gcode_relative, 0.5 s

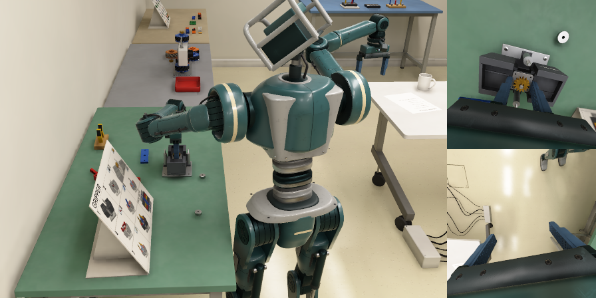R 390 -546 395, 0 0 -100, 0 100 0, 110. L 530 257 81, 0 0 -100, -96 27 0, 38. Base. Camera -1226 674 1046, 83 -30 -46, -33 -94 1

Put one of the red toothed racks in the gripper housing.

T2 G91 G1 X-3.4 Y13.3 Z39.9 A0.1 B0.1 C-1.5 S41.9
